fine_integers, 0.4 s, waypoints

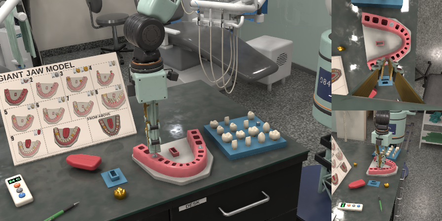R 891 68 89, 0 0 -100, 20 98 0, 13. Base. Camera 1235 996 689, -35 -83 -45, -91 42 -6
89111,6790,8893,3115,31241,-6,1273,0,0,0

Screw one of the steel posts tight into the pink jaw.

89098,6798,7791,3116,31239,-4,780,8,1,-1
